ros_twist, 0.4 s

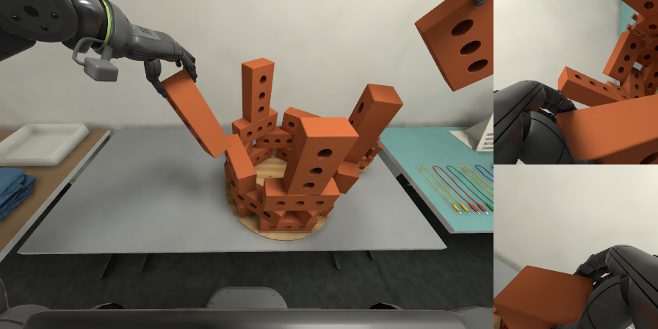R 585 -434 638, 8 -18 -98, 97 -23 12, 53, tips 14 8 105, 18 74 105, 4 74 105, -10 74 102, -23 69 92. L 484 144 510, 39 5 -92, -61 76 -22, 53, tips 13 -8 105, 17 -74 105, 4 -74 105, -11 -74 102, -23 -69 92. Base. Head 0 49. Camera 132 -1 660, 66 0 -75, 0 -100 0

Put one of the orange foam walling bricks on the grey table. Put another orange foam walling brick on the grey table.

right_twist: {linear: {x: 0.006, y: -0.007, z: -0.004}, angular: {x: 0.01, y: 0.00, z: 0.00}}
right_gripper: {position: 0.039}
right_thumb: {thumb_x: -0.004, thumb_y: 0.000, thumb_z: 0.000}
right_index: {index_x: 0.000, index_y: 0.000, index_z: 0.000}
right_middle: {middle_x: 0.000, middle_y: 0.000, middle_z: 0.000}
right_ring: {ring_x: 0.000, ring_y: 0.000, ring_z: 0.000}
right_little: {little_x: 0.000, little_y: 0.000, little_z: 0.000}
left_twist: {linear: {x: 0.006, y: -0.006, z: -0.001}, angular: {x: 0.01, y: 0.00, z: 0.00}}
left_gripper: {position: 0.039}
left_thumb: {thumb_x: 0.000, thumb_y: 0.000, thumb_z: 0.000}
left_index: {index_x: 0.000, index_y: 0.000, index_z: 0.000}
left_middle: {middle_x: 0.000, middle_y: 0.000, middle_z: 0.000}
left_ring: {ring_x: 0.000, ring_y: 0.000, ring_z: 0.000}
left_little: {little_x: 0.000, little_y: 0.000, little_z: 0.000}
cmd_vel: {linear: {x: -0.068, y: 0.046}, angular: {z: 0.004}}
head: {pan: 0.00, tilt: 0.00}
